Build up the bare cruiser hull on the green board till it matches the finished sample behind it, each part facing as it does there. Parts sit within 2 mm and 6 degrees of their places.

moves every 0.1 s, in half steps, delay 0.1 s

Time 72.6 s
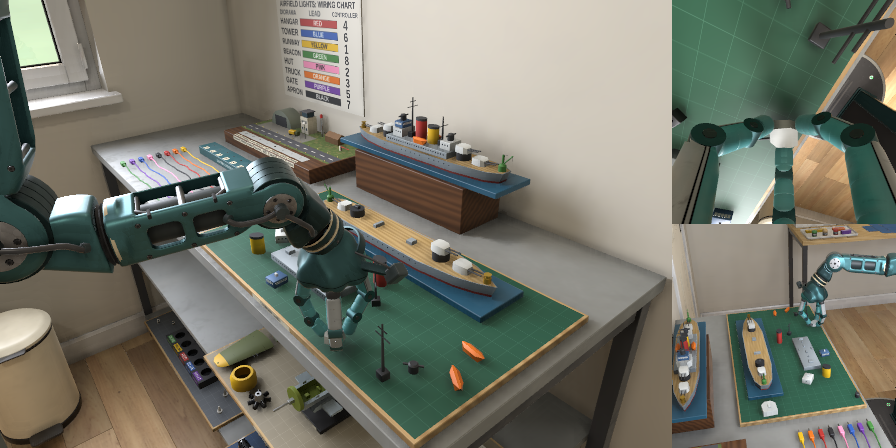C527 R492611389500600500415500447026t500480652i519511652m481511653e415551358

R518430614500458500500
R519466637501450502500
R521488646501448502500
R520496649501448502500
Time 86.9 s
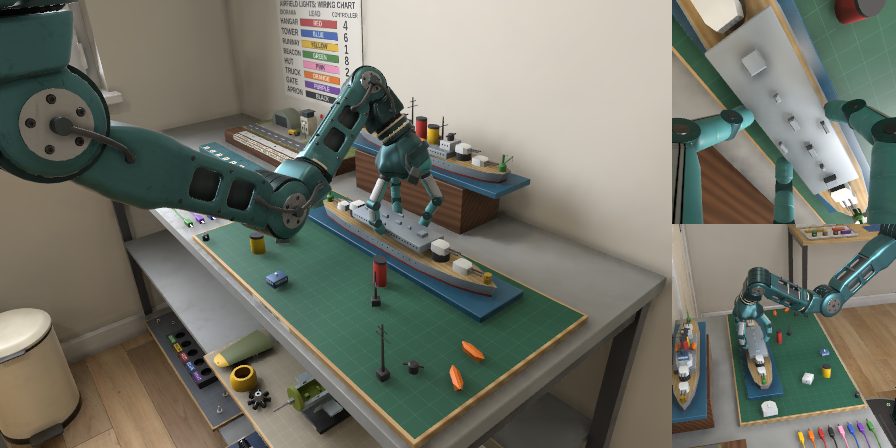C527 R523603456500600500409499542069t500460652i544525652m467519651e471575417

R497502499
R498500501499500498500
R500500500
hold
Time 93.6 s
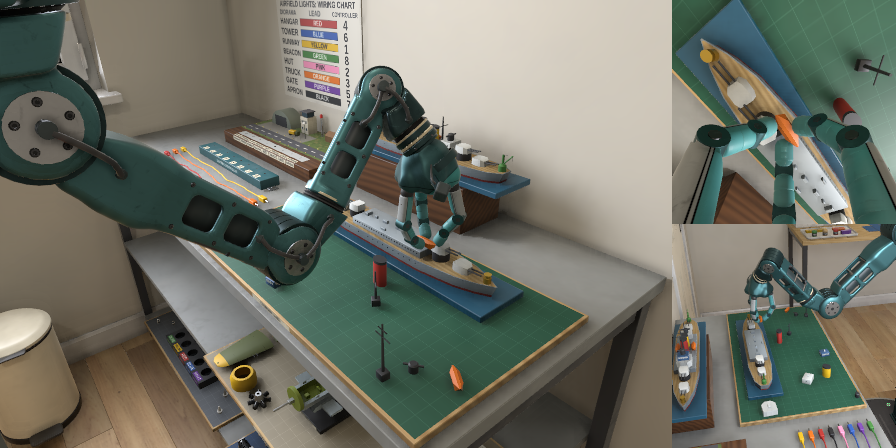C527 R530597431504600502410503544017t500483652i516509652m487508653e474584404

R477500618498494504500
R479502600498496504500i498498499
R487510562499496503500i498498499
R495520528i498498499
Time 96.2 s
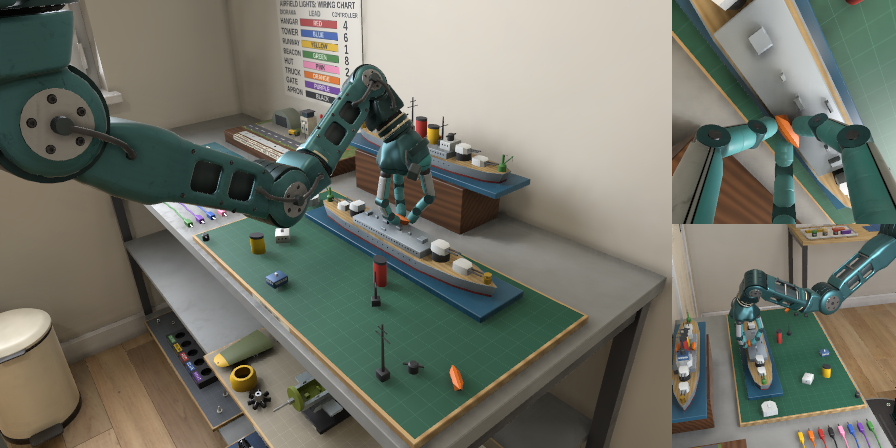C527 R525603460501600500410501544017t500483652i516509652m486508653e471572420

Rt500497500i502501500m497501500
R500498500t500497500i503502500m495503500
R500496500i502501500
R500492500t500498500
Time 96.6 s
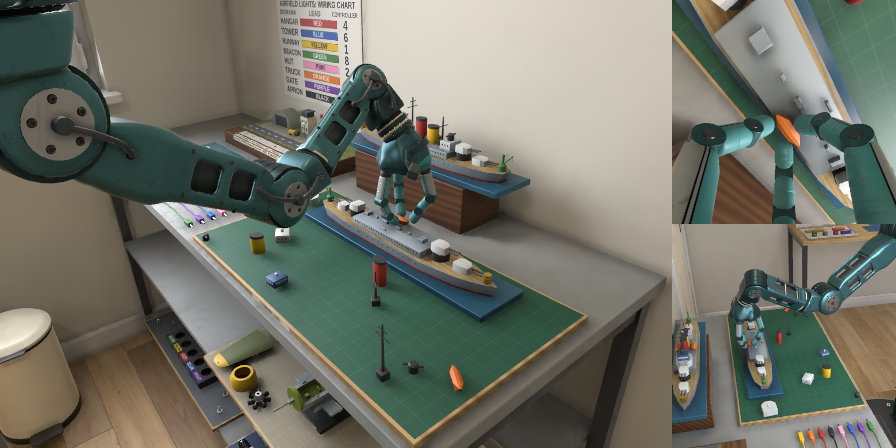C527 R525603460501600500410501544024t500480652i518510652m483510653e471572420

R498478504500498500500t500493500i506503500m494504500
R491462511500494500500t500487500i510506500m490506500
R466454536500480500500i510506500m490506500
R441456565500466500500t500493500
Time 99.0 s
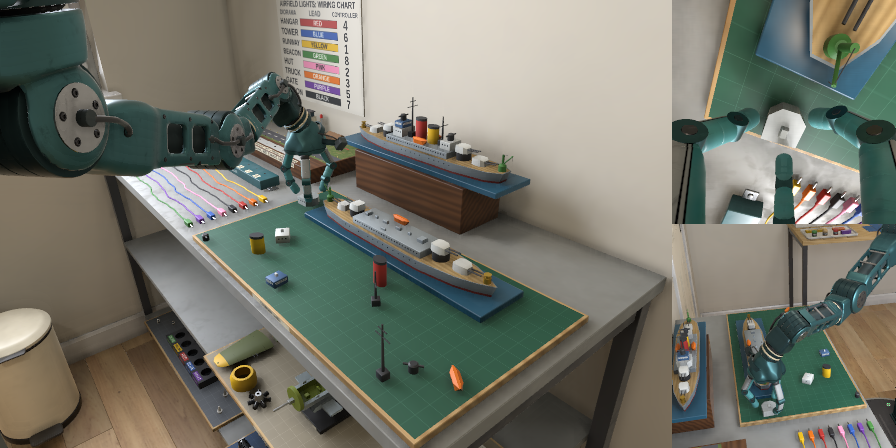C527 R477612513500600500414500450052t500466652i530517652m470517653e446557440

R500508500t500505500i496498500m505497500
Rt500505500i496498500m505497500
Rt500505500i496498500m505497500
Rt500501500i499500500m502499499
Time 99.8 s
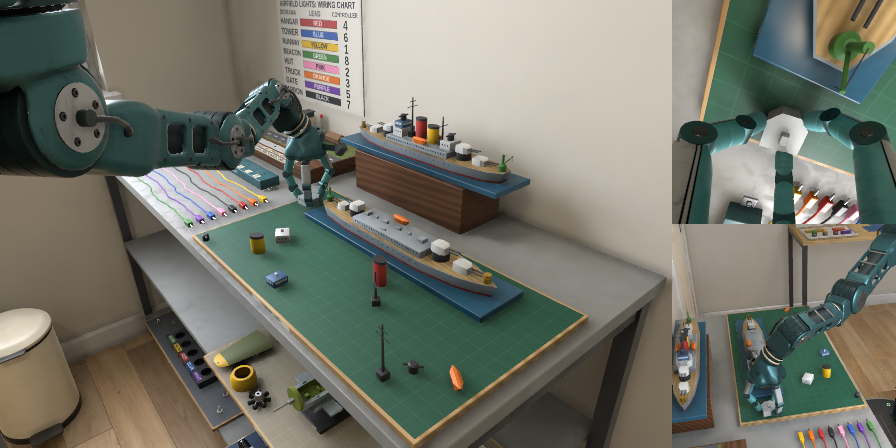C527 R477614513500600500414500450039t500473652i525515653m477513652e446557440

R500494500
R500484500e500486500
R500472500e500472500
R500462500e500464500
R501456497e500464500
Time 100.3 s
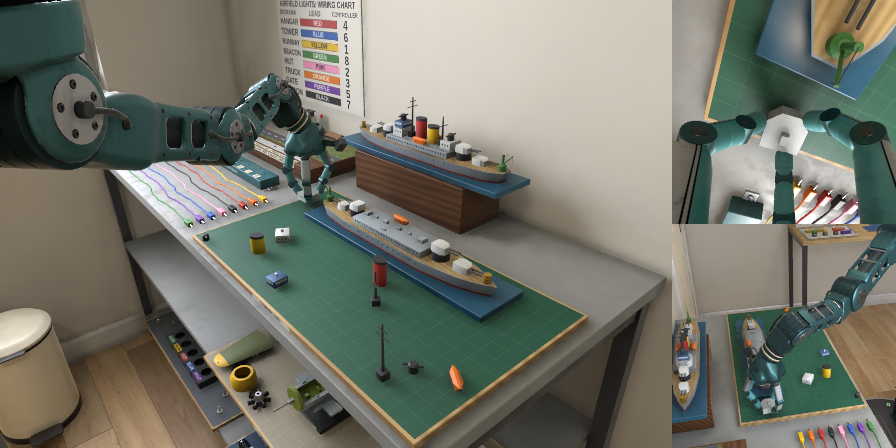C527 R477610513500600500414500450039t500473652i525515653m477513652e446554440

R500452500e500460500
R500456500e500462500
R500462500e500464500
R500466500e499464498
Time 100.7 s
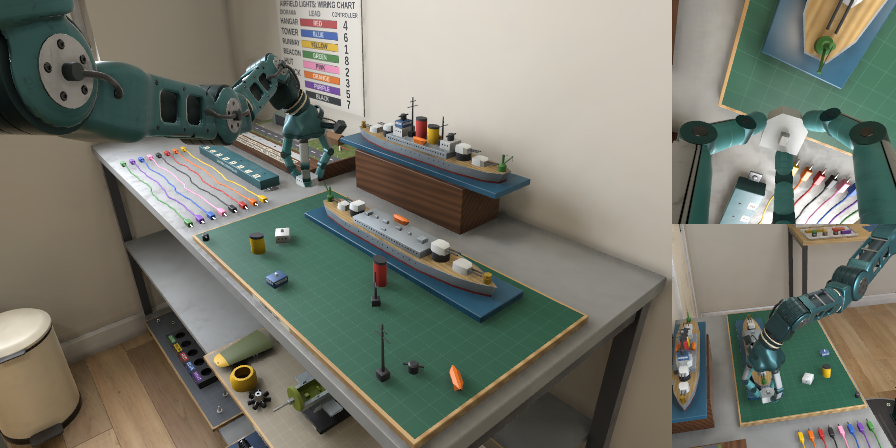C527 R477601513500600500414500450039t500473652i525515653m477513652e446546440

R500464500e500462500
R500462500e500462500
R499462498e499464498
R499460498e499462498
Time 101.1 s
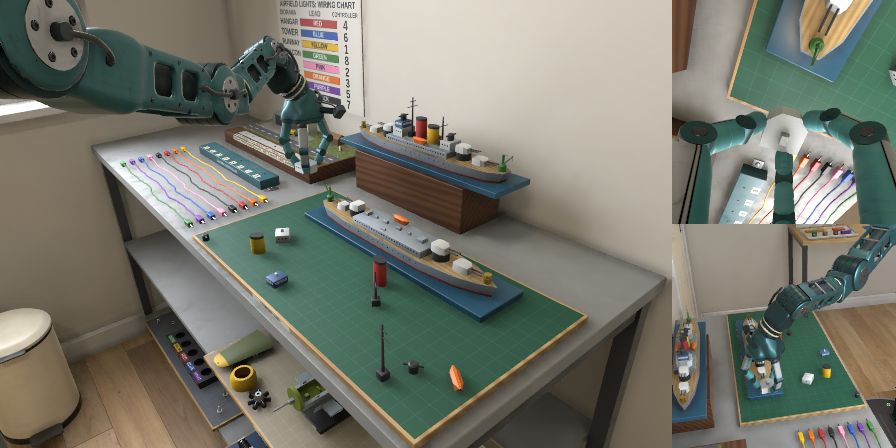C527 R477593513500600500414500450039t500473652i525515653m477513652e446538440

R500462500e500458500
R500460500e500458500
R502458499e500458500
R500458500e500458500
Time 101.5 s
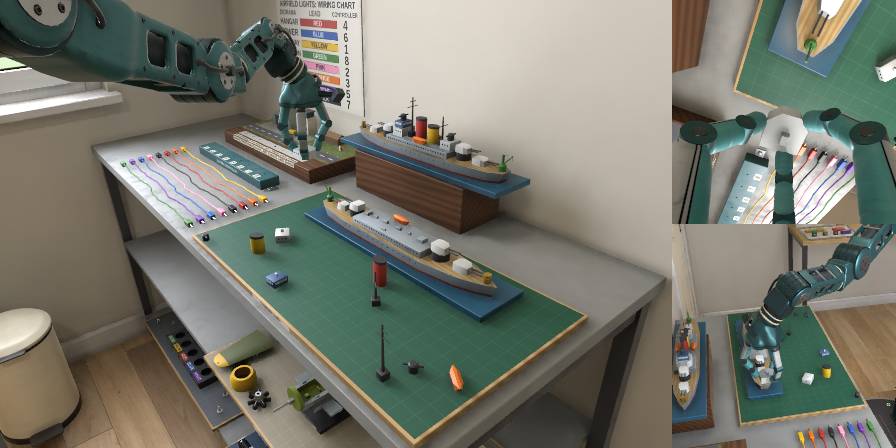C527 R477584513500600500414500450039t500473652i525515653m477513652e446529440

R500460500e500460500
R500460500e500462500
R500462500e500462500
R500464500e500462500
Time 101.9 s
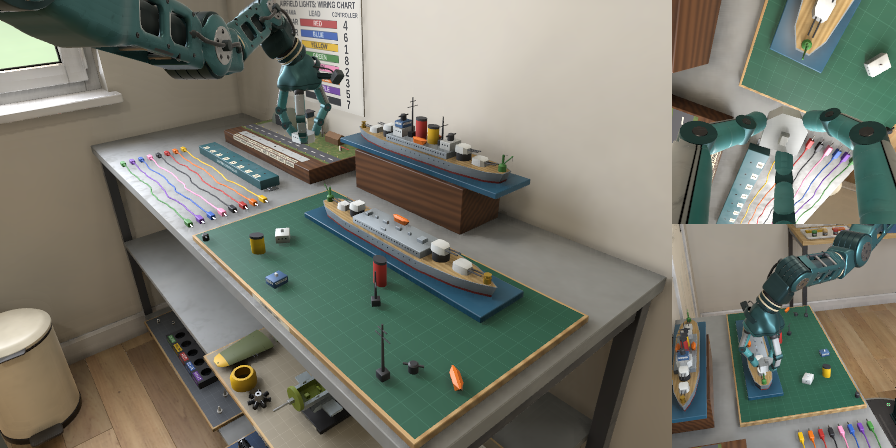C527 R477575513500600500414500450039t500473652i525515653m477513652e446520440

R500464500i496497498m503499499e500462500
R500462500e500462500
R500466500e500462500
R500474500e499464498
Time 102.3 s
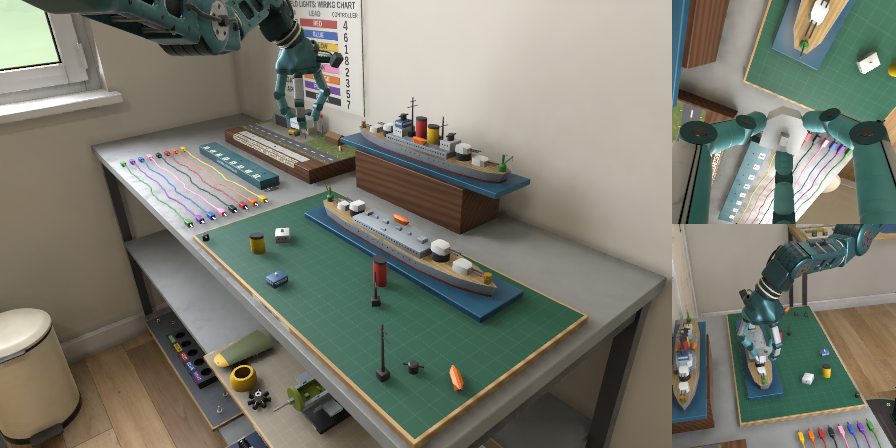C527 R477567513500600500414500450039t500473652i525514652m477514653e446512440

R502486499e499476498
hold
hold
R500498500
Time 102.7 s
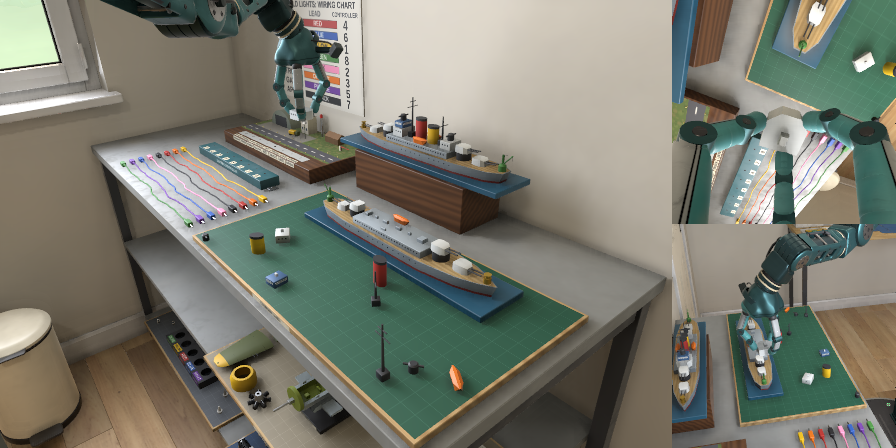C527 R477564513500600500414500450039t500473652i525514652m476514653e446507440

hold
hold
R506496488
R518496473
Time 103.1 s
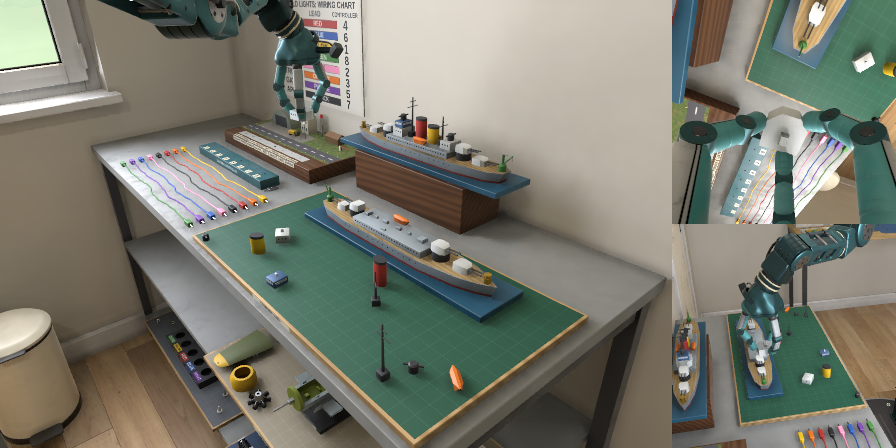C527 R477564513500600500414500450039t500473652i525514652m476514653e446507440

R542498444
R562500418500502500500
R578500398498504501500i497498499
R585498388498504501500
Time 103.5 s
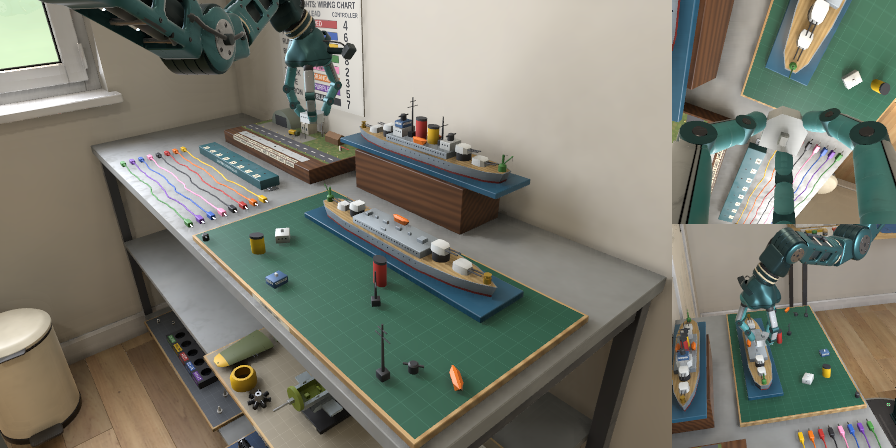C527 R485564502500600500413500450039t500473652i525514652m476514653e450521431

R589498383500504500500
R590500380500504500500
R589506383498504501500
R589518383497504499500
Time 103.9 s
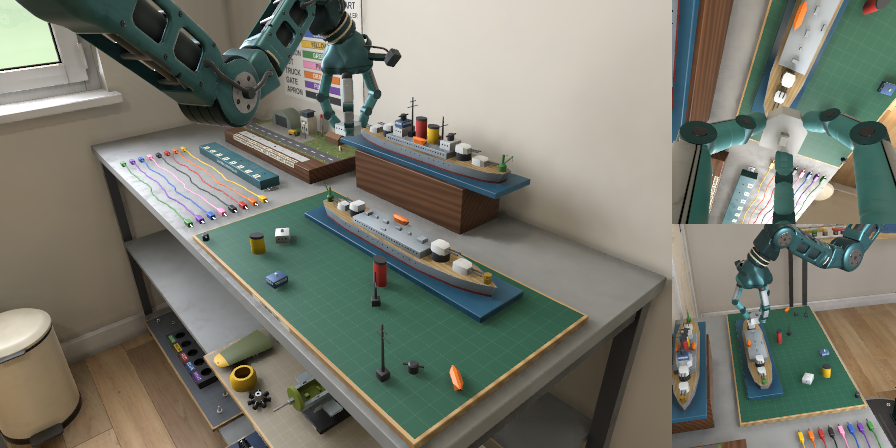C527 R504563477500600501412501453039t500473652i525514652m476514653e458534416

R587554384499504498500
R587598384500504500500
R573628401498504501500
R555636425
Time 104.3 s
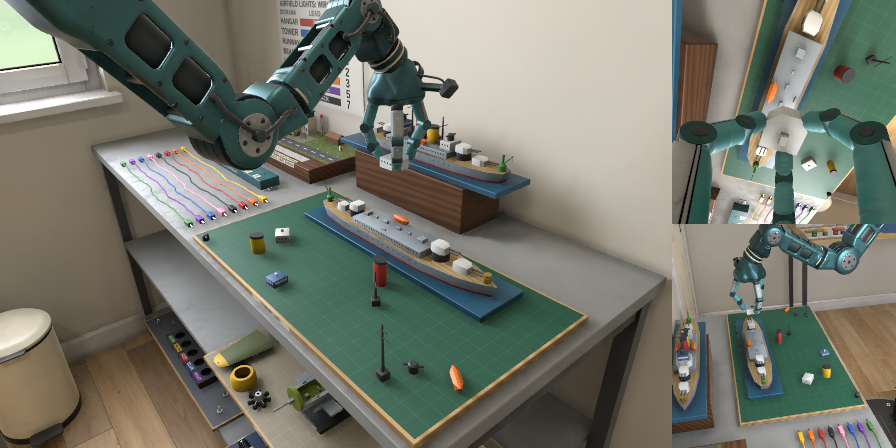C527 R523575451500600500411500455039t500472652i525514652m476514653e464543400

R532606458501502497500
R513562484501502497500
R503528501
R498510501
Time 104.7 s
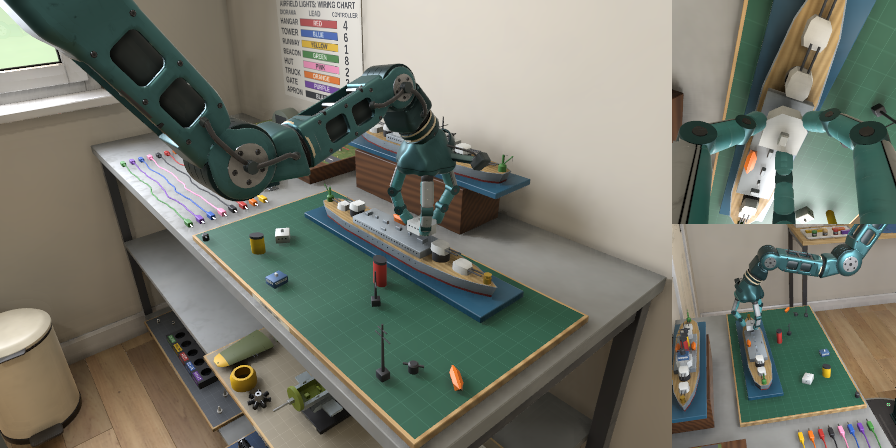C527 R531597440500600500410500457039t500472652i525514652m476514653e464547392

R498502501
R500500500
hold
hold
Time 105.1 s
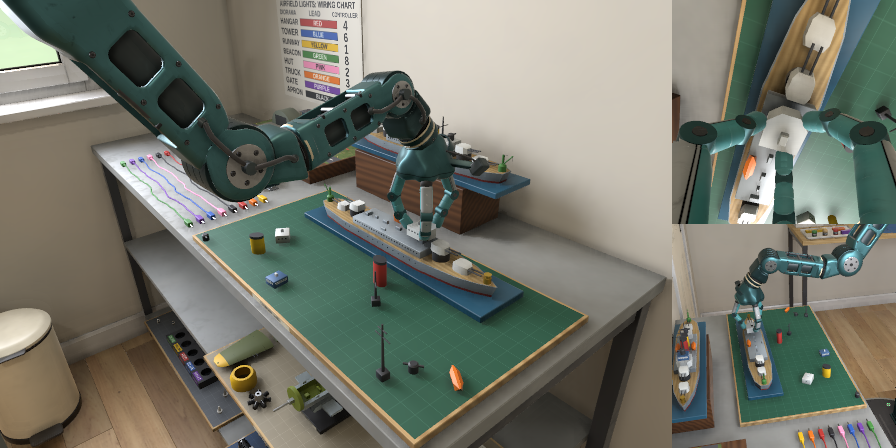C527 R531599441500600500410500457039t500472652i525514652m476514653e464548392

R498502501
R497504499500502500500
R499508498
R499512498
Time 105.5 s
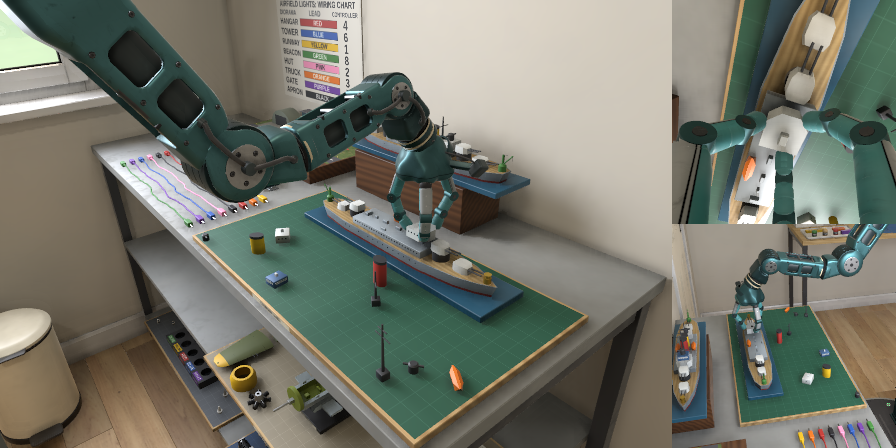C527 R530599440500600500409500458039t500472652i525514652m476514653e463548392

R500514500
R500512500
hold
hold
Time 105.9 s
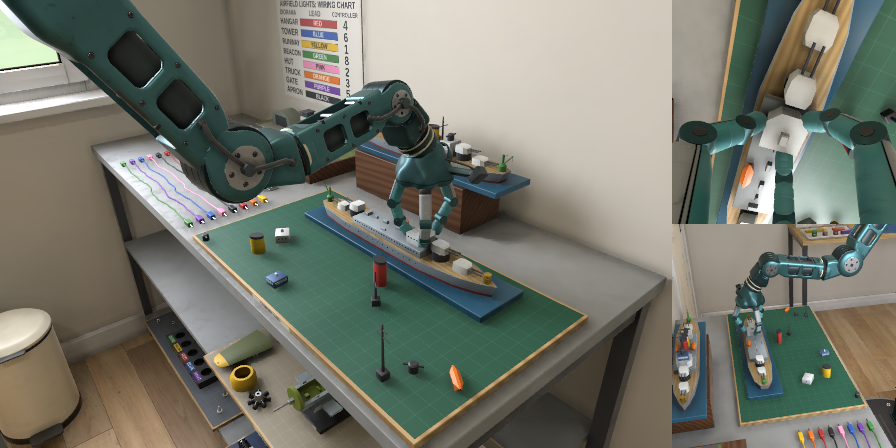C527 R530602440500600500409500458039t500473652i525514652m477514652e463548391

Ri498498499m502499499
R500500500t500501500i499499500m501500500
Rt500499500i501500500m499500500
Ri501501500m499501500
R500498500t500498500i502501500m498501500
Rt500497500i502501500m498501500
R500496500t500496500i503502500m496502500
R500492500i502501500
R501478494500504500500t500498500
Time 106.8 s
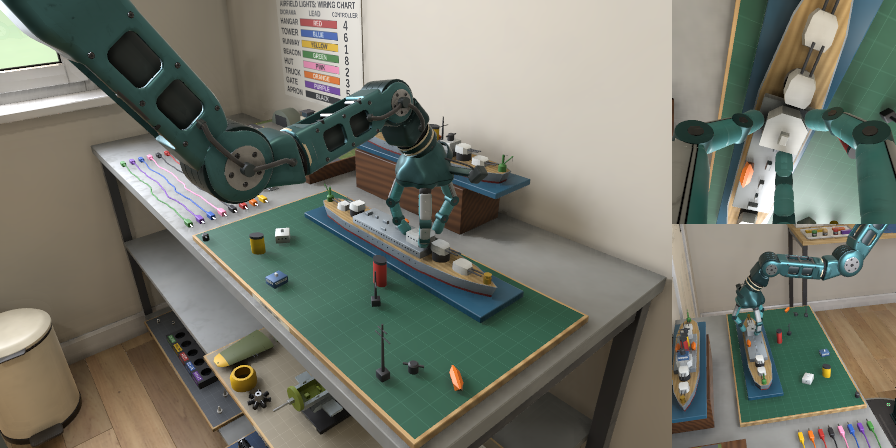C527 R530601440500600500409500458046t500469653i528516652m474515653e463548391

R500466483500510500500
R501470446500532500500
R501482407501554502500t500503500i498499500m503498500
R502492377501572502500t500505500i493496500m505497500
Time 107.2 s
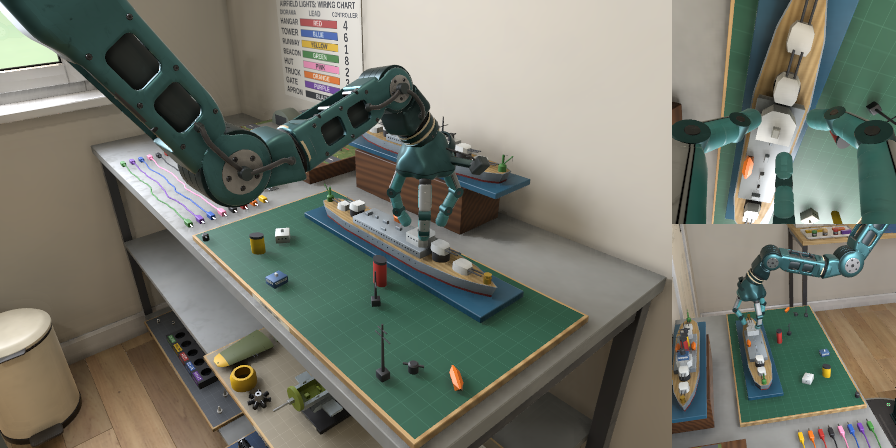C527 R531596435500600500405500468050t500467653i529517652m471517653e462549389

R504496361498582501500t500505500i496498500
R505500356498586501500t500505500i496498500m505497500
R504502354498586501500t500505500i496498500m504498500
R504506354497586502500t500503499i496498499m504498499
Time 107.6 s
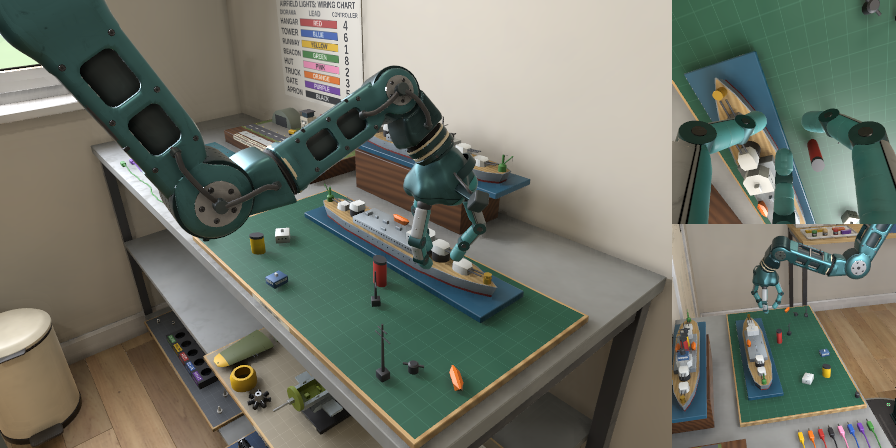C527 R531595407500600501403500525039t500473653i524514652m476514653e458554379

R503514357497586502500t500502500i499499500m502499500
R503544374498576501500t500502499i498499499m503499499
R501574400497560499500t500502499i498499499m503498499
R500572440496536501500t500501500i499500500m501499500
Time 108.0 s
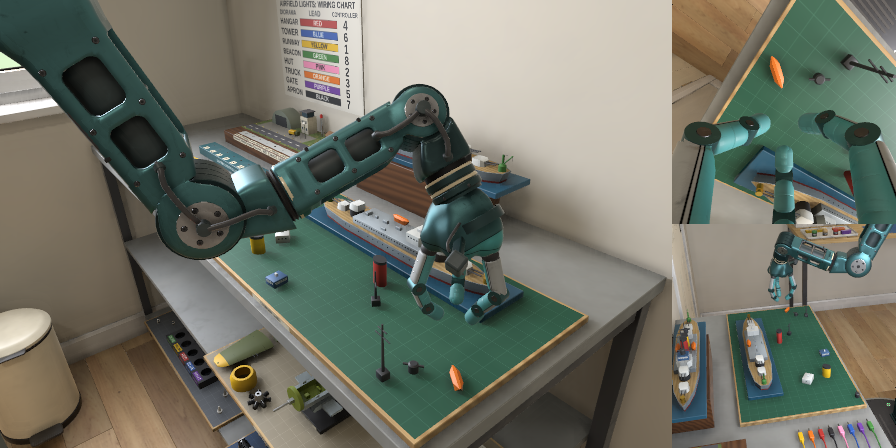C527 R531599377500600502435498576031t500476652i521512652m480512652e458555371

R500552476497514499500t500501500i498499500m502499499
R501526494
Rt500499501i501500501m498501501
R500500500500500500500
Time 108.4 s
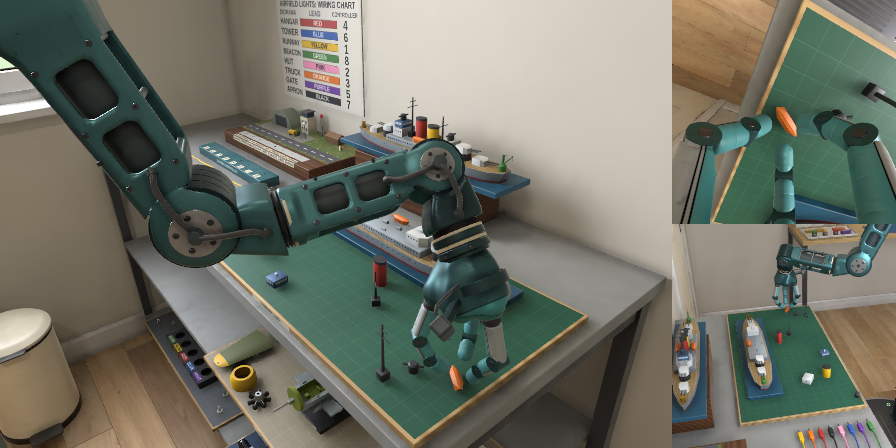C527 R531611369500600500449499586027t500478652i519511651m482510651e458555369

hold
R500502500
R500508500
R498516501t500503500i498499500m503498500
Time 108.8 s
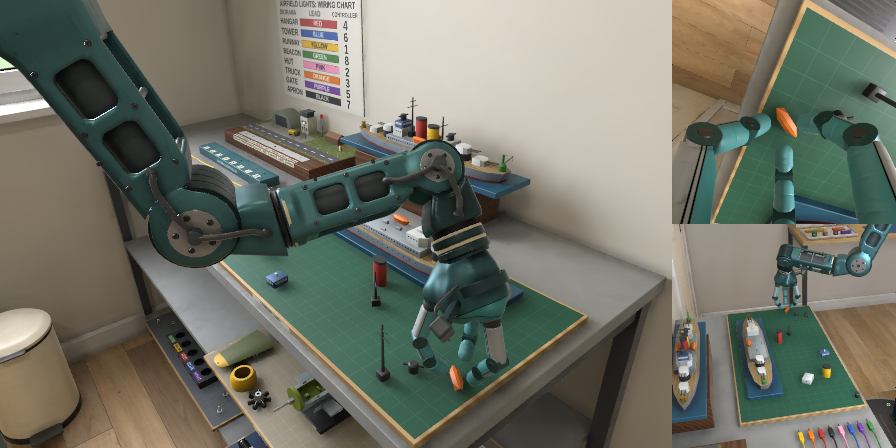C527 R531611369500600501449499586030t500476653i520512652m480512653e458555369

R498518501t500506500i496498500m505497500
R500518500i496498500
R501512502t500506500i496497500m505497500
R500506500t500505500i496497500m505497500
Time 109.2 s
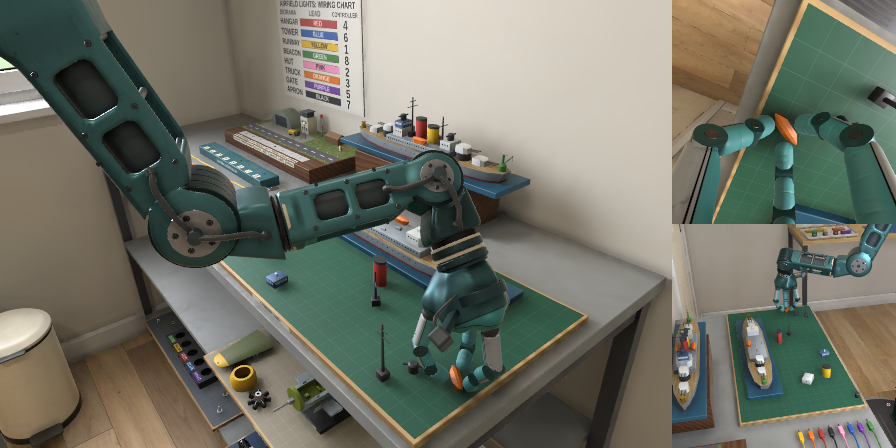C527 R531614369500600500449499586022t500481653i517510653m484509653e458555369

Rt500506500i496497500m505497500
Rt500502499i498499499m502499499
Rt500502498i497498498m503498498
R500502500
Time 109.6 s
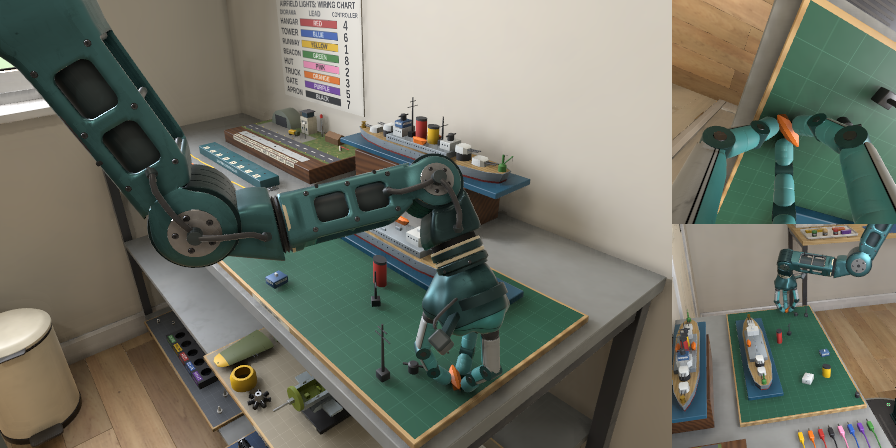C527 R531615369500600501449500586016t500485653i516509653m487508654e458555369

hold
hold
R498484501499500496500
R497464507499506488500
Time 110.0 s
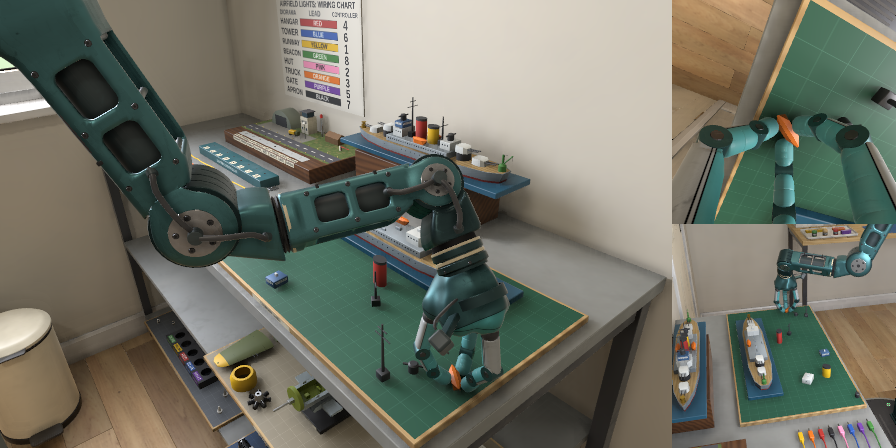C527 R531615369500600500449500586016t500485652i516509653m487508653e458555369

R490434528504524478500
R485416552512544468500
R477432576524562461500
R474464593538576459500
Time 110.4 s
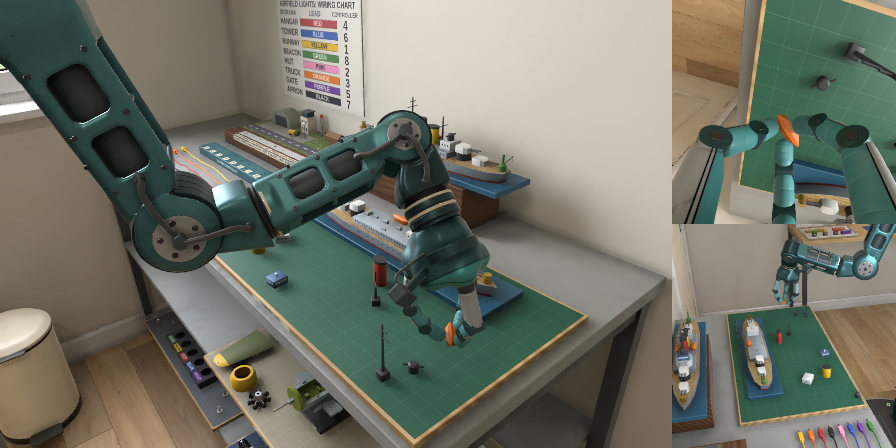C527 R530600377520598504470502595016t500485652i516509653m487508653e452557370

R473486599552582462500
R474498600563580468500
R476504599571574483500
R476502599575570499500
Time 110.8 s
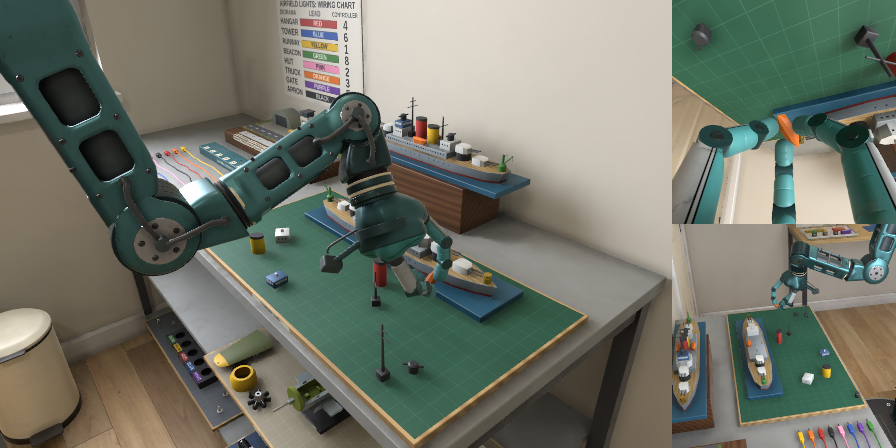C527 R525597399551584519523465591016t500485652i516509653m487508653e445559372

R477502601572566516500
R478502602569564530500
R478502602562564540500
R479500604554566550500
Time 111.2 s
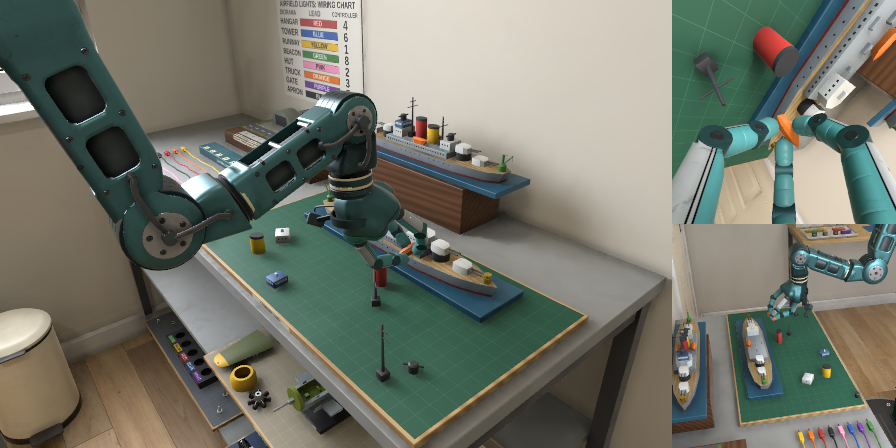C527 R520597421555577533565436541016t500485652i516509653m487508653e445559374

R479498604543568558500
R483498602530570564500
R486498590507564566500
R489500576485556563500
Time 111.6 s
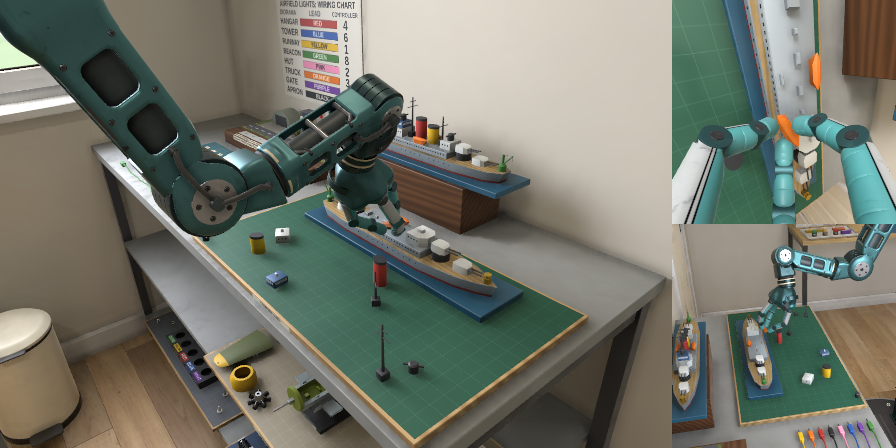C527 R516598442537588530593466485016t500485652i516509653m487508653e456554383

R493502556477540555500
R497506531477522538500
R499510513479510526500
R500512507480506521500
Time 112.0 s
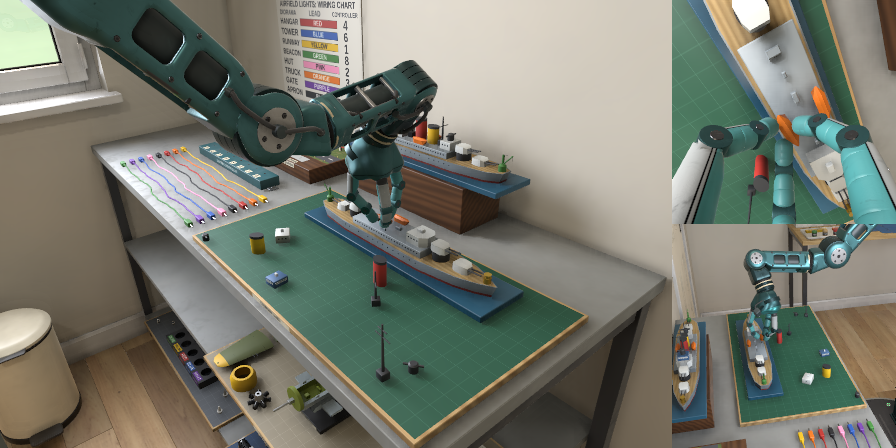C527 R514599451509599508593494464016t500485652i516509653m487508653e472539398

R501508504486504515500
hold
hold
R499502498
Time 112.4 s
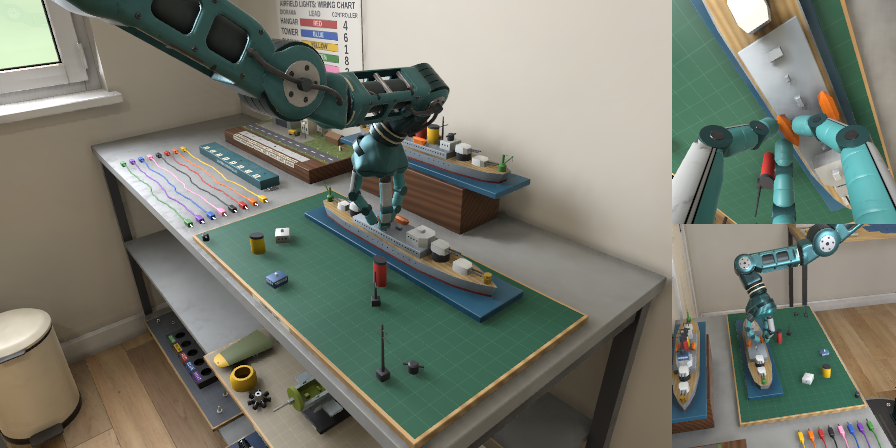C527 R513601452500600499593500462016t500485652i516509653m487508653e480528405

hold
hold
R502498499501502497500
hold
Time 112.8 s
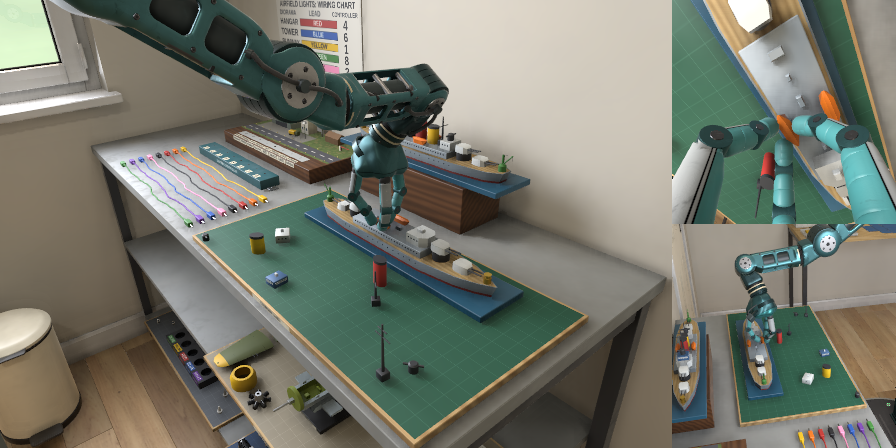C527 R513601452500600499593499462016t500485652i516509653m487508653e480529405

R500498500501502497500
R500500500
R500506500
R500508500
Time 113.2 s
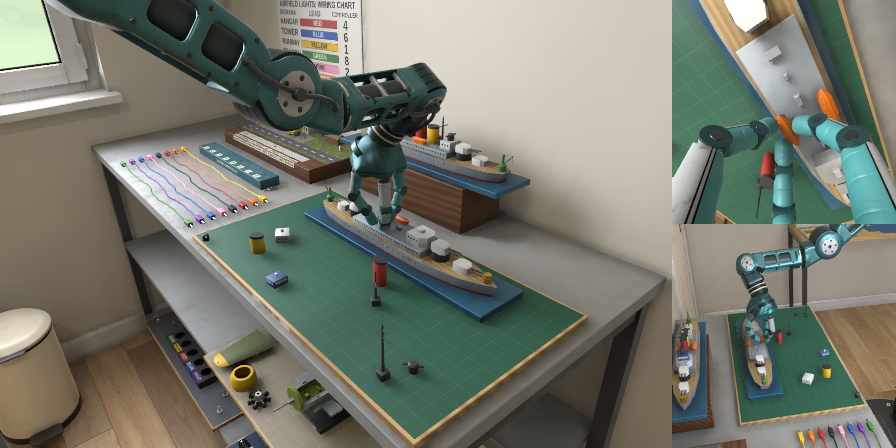C527 R513601452502600500592498461016t500485652i516509653m487508653e478531404

R500510500
R500510500
hold
Rt500501500m503500499
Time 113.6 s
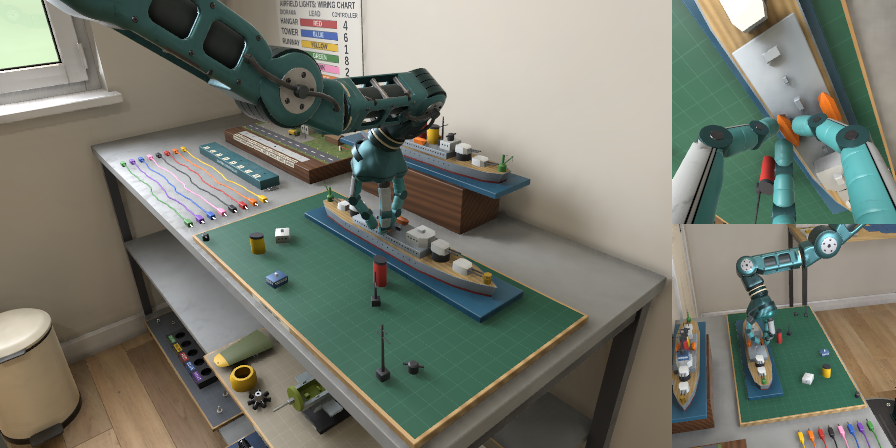C527 R514603452502600500592498461015t500485652i516509653m487508653e479530404

Rm503500499
Rm503500499
Rm502500499
R500500500t500501500i499499500m501500500
R500498500t500499500i501500500m499500500
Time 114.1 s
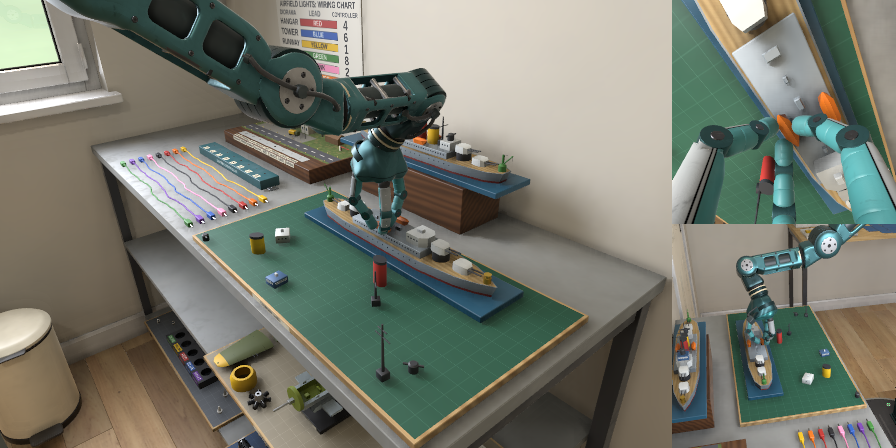C527 R514603452502600500592498461016t500485652i516509653m487508653e479530404

Rt500498500i501501500m499501500
Rt500497500i502501500m498501500
Rt500497500i502501500m497501500
R500498500t500495500i504502500m495503500
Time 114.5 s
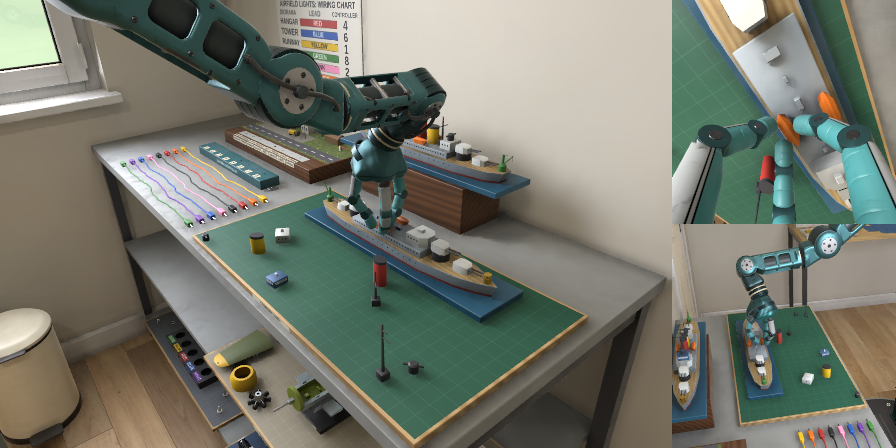C527 R513603452502600500592498461019t500483653i517510653m486508653e479530404

R500496500i502501500
R500492500t500498500i500500499m498501500
R496482501505498497500t500494500i504502500m495503500
R486470505508496494500t500489500i509505500m490506500
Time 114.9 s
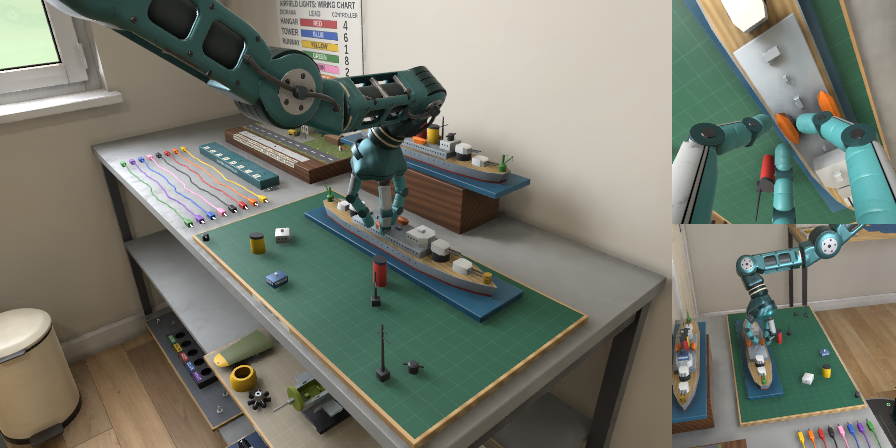C527 R514602452502600500592498461027t500478653i519511653m481511653e478530404

R457472515514488488500m491505500
R423478526519480485500
R391488536517472486500
R376496546513466491500
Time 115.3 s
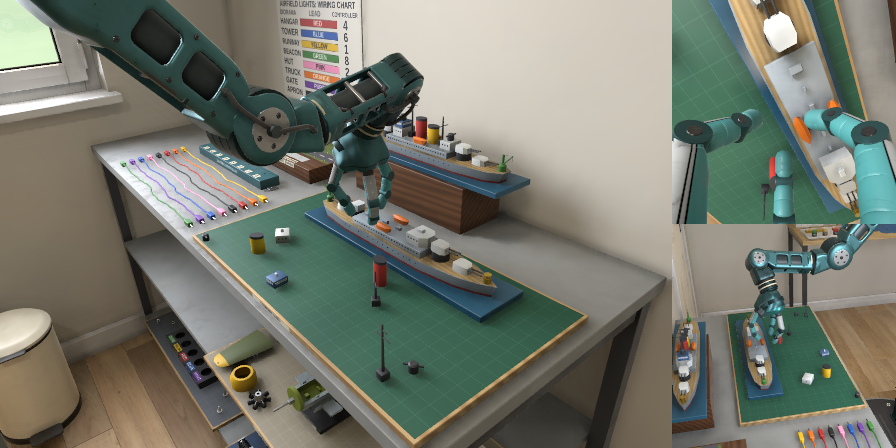C527 R505596455510599510595494468047t500468653i527516653m473516653e468542399

R372502550511464495500
R378508548506464498500
R396532543492468506500
R420556536476476511500
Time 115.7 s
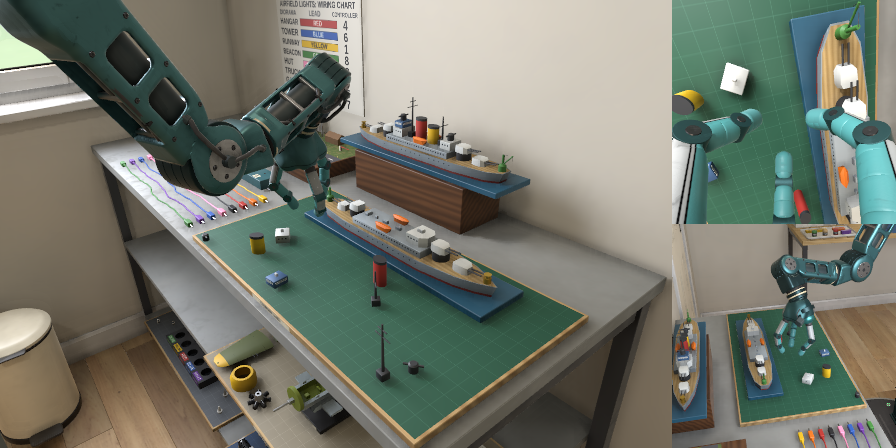C527 R478596466511597521599490493049t500468653i528516653m472516653e453549399

R455556523470486513500
R481540511474494511500
R495518503484498509500
hold
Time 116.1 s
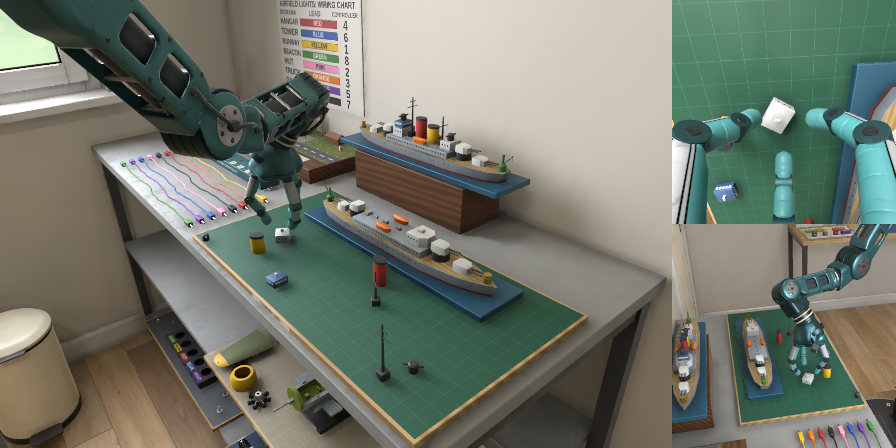C527 R467607471501600503600498506049t500468653i528516653m472516653e453541412

hold
hold
R501506497
R501512497501500497500
